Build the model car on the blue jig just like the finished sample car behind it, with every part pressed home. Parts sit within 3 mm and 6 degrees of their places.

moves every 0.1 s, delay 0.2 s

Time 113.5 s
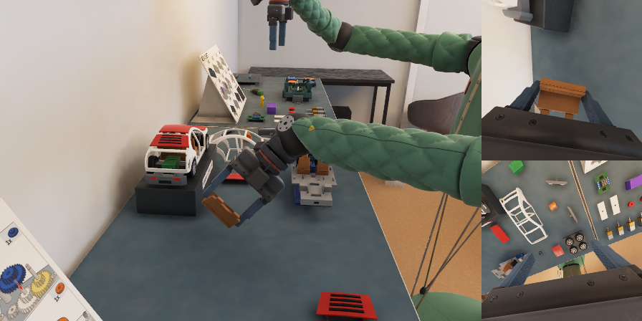C522 R530537597500600500532500595110e604536684 L490601438430570487571568483079e614545353

L504502498489511498500
L504503498489512498500
L504503498489511498500
L504503498489511498500
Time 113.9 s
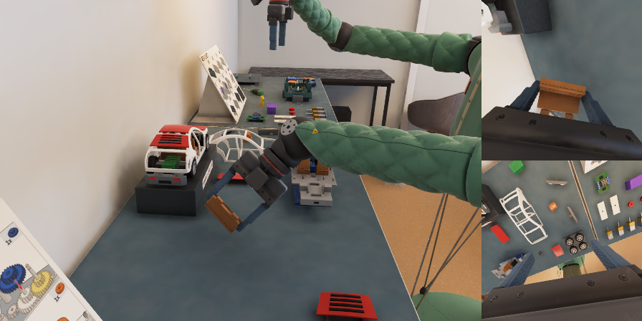C522 R530537597500600500532500595110e604536684 L491602437430570486569560459079e615544353

L504503498489511498500
L504503497489510498500
L504504497490510498500
L504504498490510498500
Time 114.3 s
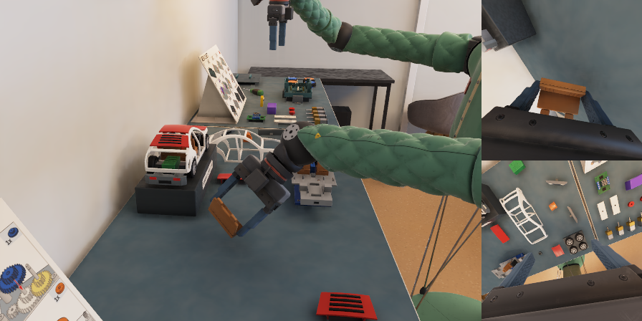C522 R530537597500600500532500595110e604536684 L492605436430570487561550439079e617544352

L504503498490509498500
L504503498491509499500
L504503498491509499500
L504504498491509498500
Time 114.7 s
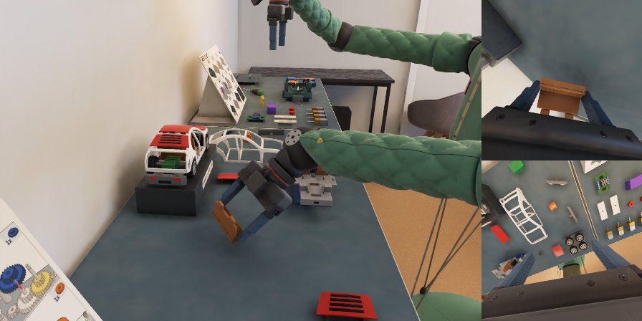C522 R530537597500600500532500595110e604536684 L494607435431571486553537423079e618543352

L503504499491509498500
L503503498492509498500
L503503498492508499500
L503503498492508499500
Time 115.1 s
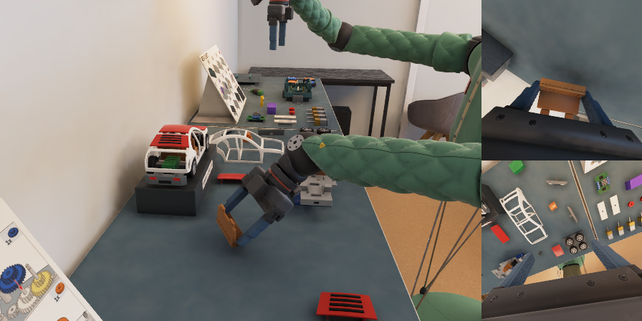C522 R530537597500600500532500595110e604536684 L495610433430571486542525413079e619543352

L503503499492508499500
L503502498492508499500
L504503498492507498500
L504503499493507498500
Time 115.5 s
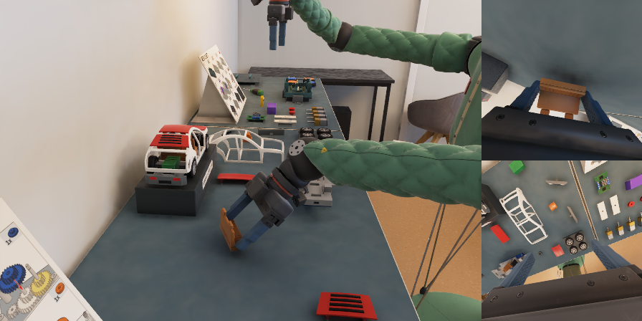C522 R530537597500600500532500595110e604536684 L495612432430570486531513406079e619542351

L503503499493507499500
hold
L501499500498502500500
hold
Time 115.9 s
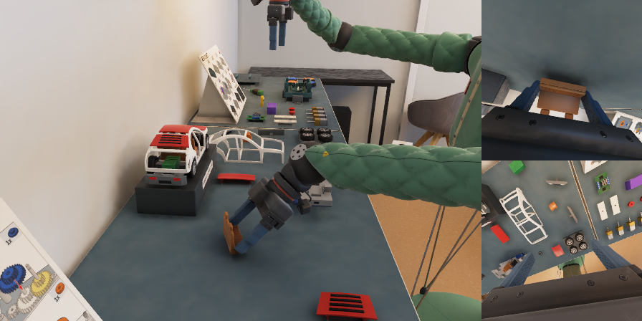C522 R530537597500600500532500595110e604536684 L496614432431571486521501402079e620542351

L501497500500500500500
hold
L502498501
L502500501
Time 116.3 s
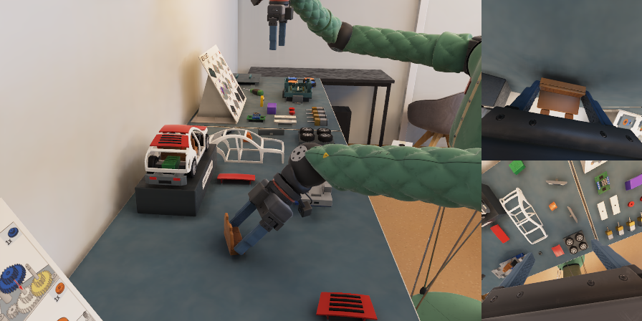C522 R530537597500600500532500595110e604536684 L496614431431571486519500402079e620542351

L501501501
L501501500
L501501500
L501501500
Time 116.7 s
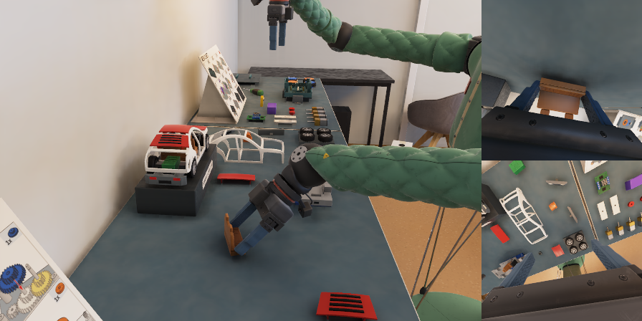C522 R530537597500600500532500595110e604536684 L497615431431571486519500402079e620542351

L501501501
L502500501
hold
hold
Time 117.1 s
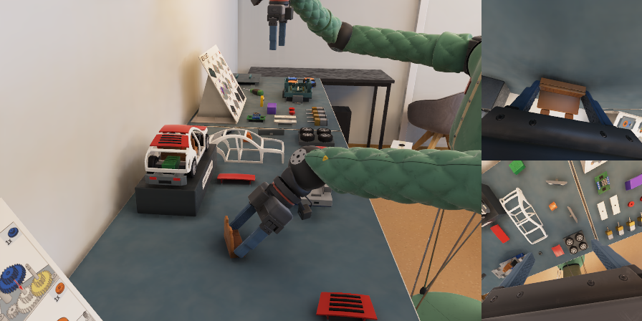C522 R530537597500600500532500595110e604536684 L496616431431571486519500402079e619542351

hold
L501499500500500500514
hold
L501498501
hold
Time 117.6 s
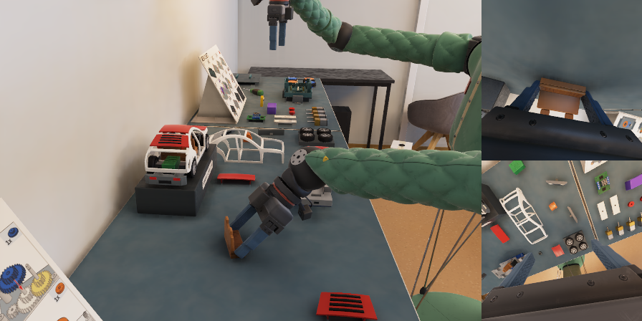C522 R530537597500600500532500595110e604536684 L497616431431571486519500402086e620542351

hold
hold
L501498500500500499500
L501498500501500497500
L500498500501500494500
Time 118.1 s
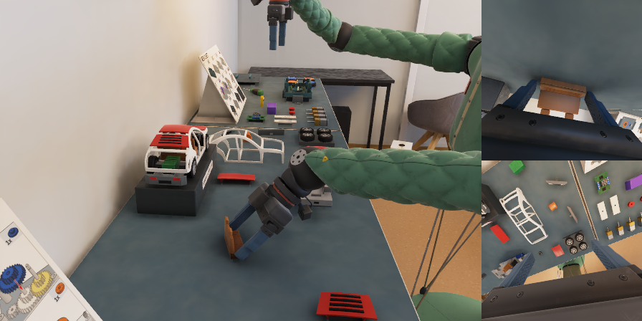C522 R530537597500600500532500595110e604536684 L497616431431571486519500402093e619543351

L499498500501500492500
L499498500502500490500
L499498499503500488500
L499499499503500485500
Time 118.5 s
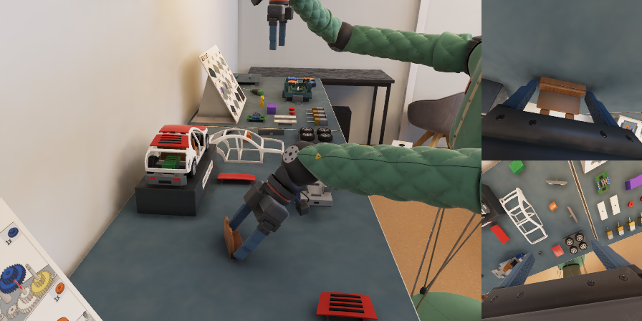C522 R530537597500600500532500595110e604536684 L496616431438577488519500402093e618543352

L499499499503500484500
L499499500503500483500e479509509
L499499500503500482500
L499500500503500483500
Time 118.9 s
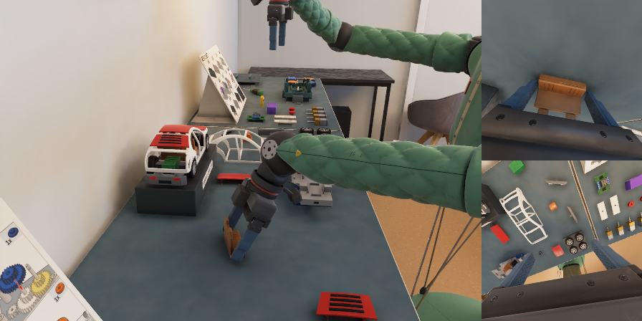C522 R530538597500600500532500595110e604536684 L495617431457590492519500402093e614545353

L500501501503500483500
L500499501503500484500
L500500501503500486500e477508512
L500500500502500488500
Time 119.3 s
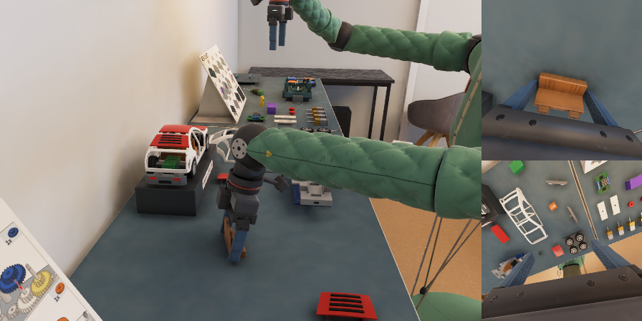C522 R530538597500600500532500595110e605535684 L494618431481598496519500402093e607549357

L500498500502500491500
L501498500501500493500
L501498500500499496500
L501498501500500498500
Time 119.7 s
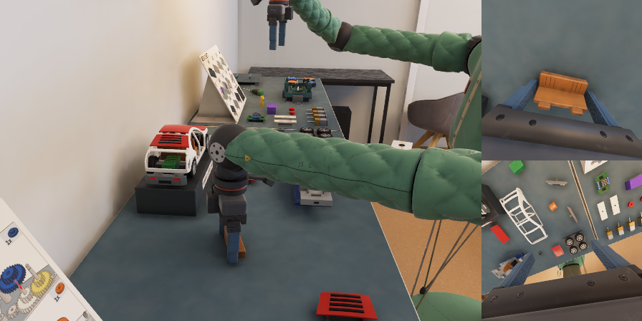C522 R530537597500600500532500595110e604535684 L494618430497600500519501402093e601551360

hold
L501498500500500500500
hold
hold
hold
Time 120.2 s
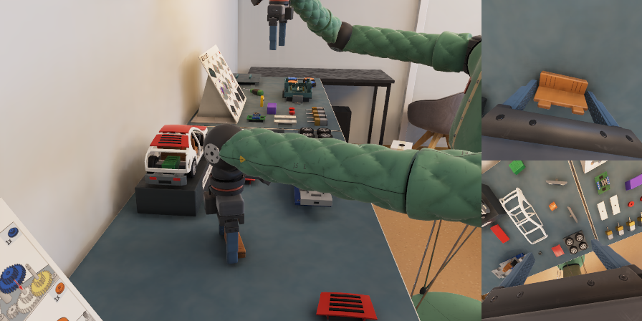C522 R530537597500600500532500595110e605535684 L494618430500600500519500402093e599551361

L501498500500500500492
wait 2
L501498501500500501492
hold
L502498501500500500492
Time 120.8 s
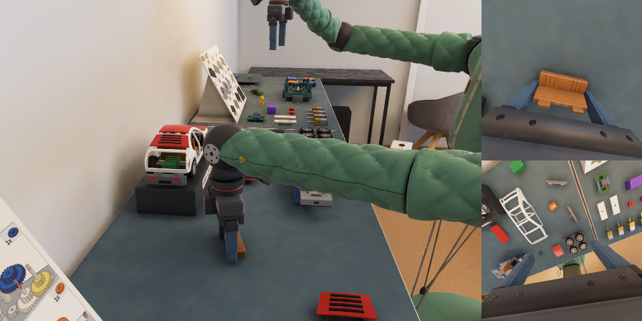C522 R530537597500600500532500595110e605535684 L494618430500600500519500402079e599551361

hold
hold
hold
L501498500
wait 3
L501493501
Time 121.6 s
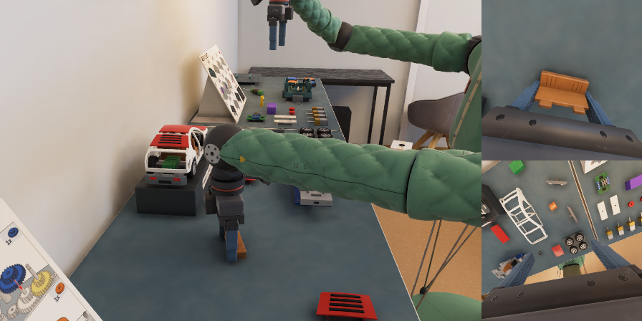C522 R530537597500600500532500595110e604535684 L494618430500600500519500402079e600551361

L501488501
L501480500
L501473501
L502465501
L502460502500499500500
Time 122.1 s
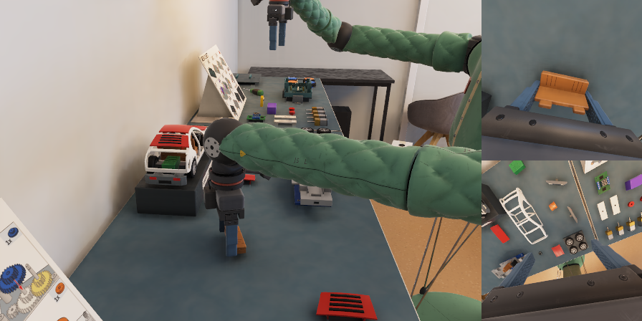C522 R530538597500600500532500595110e605535684 L494614430500600500519500402079e600550361

L505461505500497500500
L509467508500495500500
L514476513500491500500
L518483518500488500500
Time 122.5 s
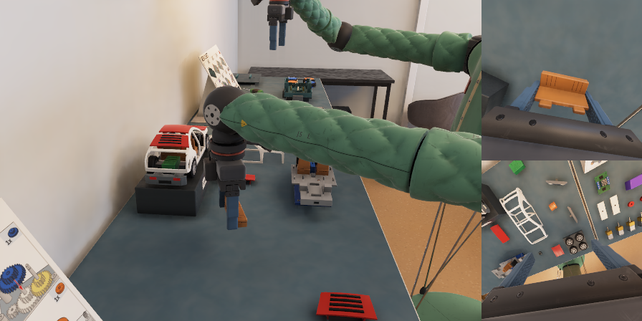C522 R530537597500600500532500595110e605535684 L494599431500600501521501402079e600548360

L523490522500486499500
L526494525500483499500
L527497527500482500500
L527498527500482500500
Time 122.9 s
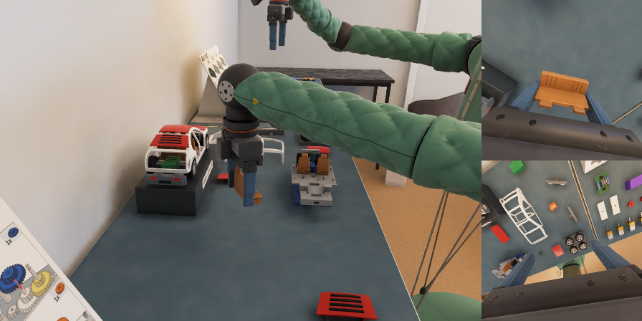C522 R530537597500600500532500595110e605535684 L501591438500600500537500407079e601547360

L528497528500482500500
L528497528500482500500
L528497527500482499500
L528497527501481499500
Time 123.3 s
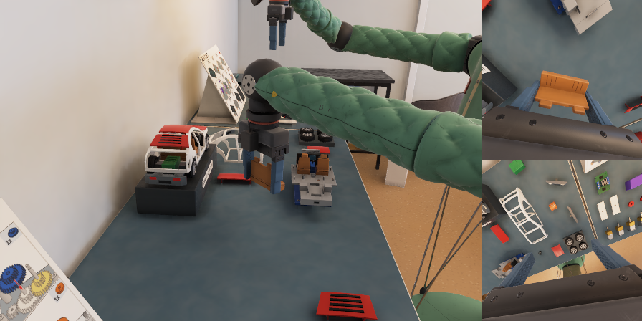C522 R530537597500600500532500595110e604535684 L513591450500600500561500421079e601547360

L528497526501481500500
L528497526500482500500e490501506
L529497527500482500500
L528497527500482500500
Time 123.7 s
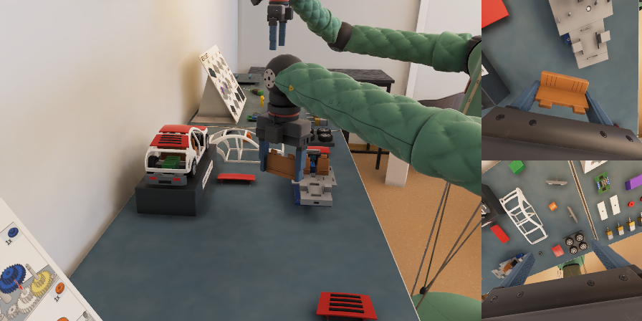C522 R530538597500600500532500595110e604535684 L524590461500600500581501441079e600548360

L528498527500481499500
L526497526500482499500
L524497523500484500500
L521498520500487500500
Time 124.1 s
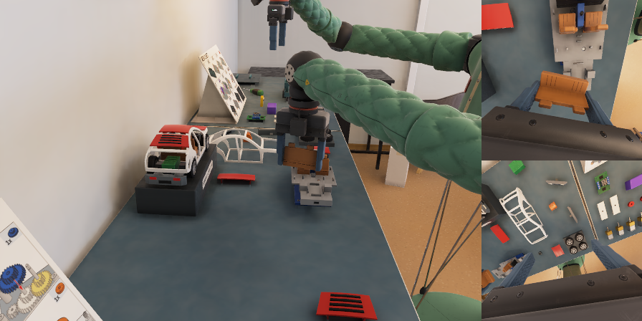C522 R530538597500600500532500595110e604535684 L536590473500600500594500465079e596549363

L516501516501490500500
L511505510501493500500
L508510506500496500500
L506514504500498500500
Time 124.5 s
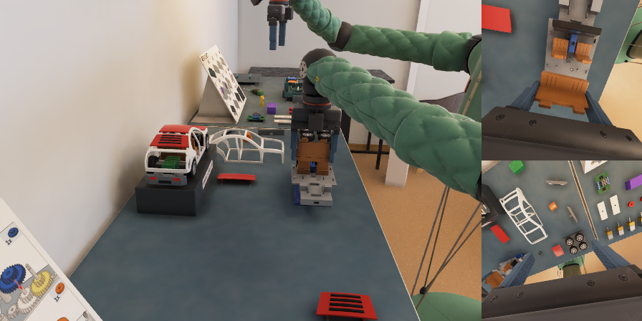C522 R530537597500600500532500595110e604535684 L544590481500600500599500485079e592551366

L503516502
L502517501
L501514501
L501511501e496502503
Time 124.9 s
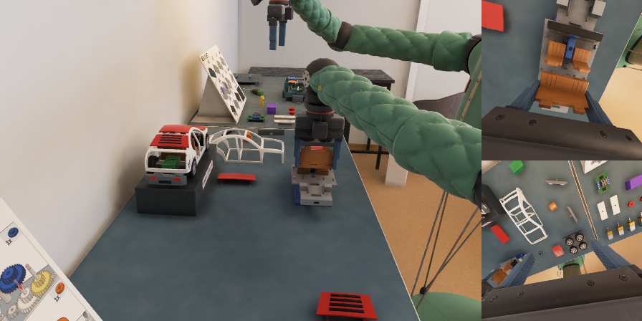C522 R530537597500600500532500595110e604535684 L546596483500600500599500489079e592552366

hold
L501500500
hold
hold
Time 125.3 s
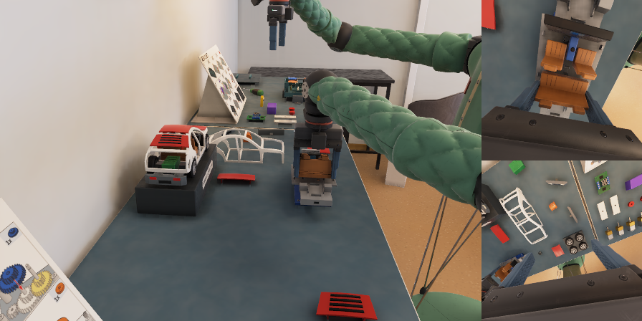C522 R530538597500600500532500595110e604536684 L546602483500600500599500489079e592553366

L501500501500499500500
L501501502
L501502501
L501503501
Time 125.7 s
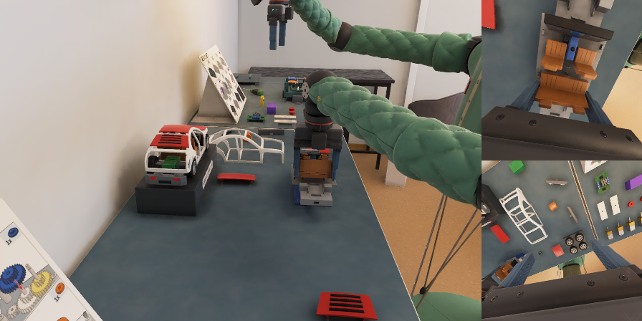C522 R530537597500600500532500595110e604535684 L546602483500600501599500490079e592553366

L502503501
L502503501
L501502500
L501502500
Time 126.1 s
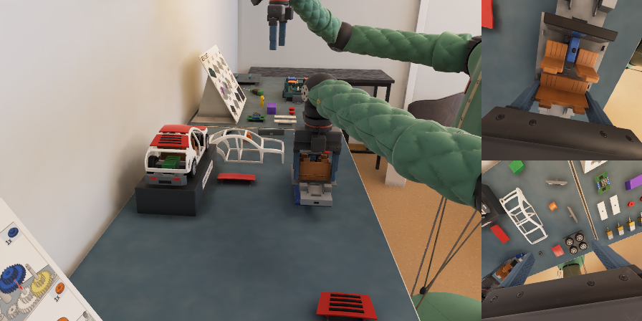C522 R530537597500600500532500595110e604535684 L546604483500600501599500490079e592553366

L501502501
L501502501
L501504501
L501506501
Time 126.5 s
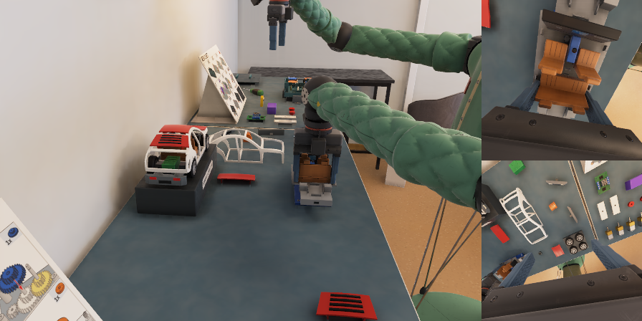C522 R530537597500600500532500595110e604535684 L546605483500600501599500490079e592553366

hold
hold
L501504500
L501503500
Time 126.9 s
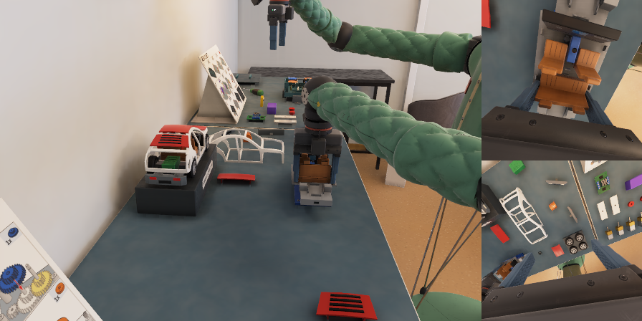C522 R530537597500600500532500595110e604536684 L546605483500600501599500490079e592554366

L501501500
L501499501
hold
hold
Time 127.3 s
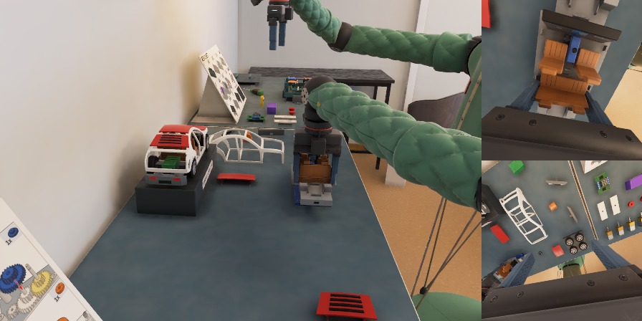C522 R530538597500600500532500595110e604536684 L546605483500600501599500490079e592554366

hold
L502499500499500500514
L501499500499500500509
L501499501500500500500
hold
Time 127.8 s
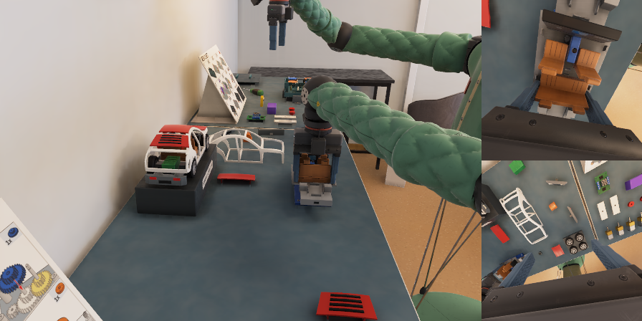C522 R530537597500600500532500595110e604535684 L546605483500600500599500490081e592554366

hold
hold
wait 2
R500501501500502500500e499498499 L501494500
R499505500500504500495e501494501 L501488500
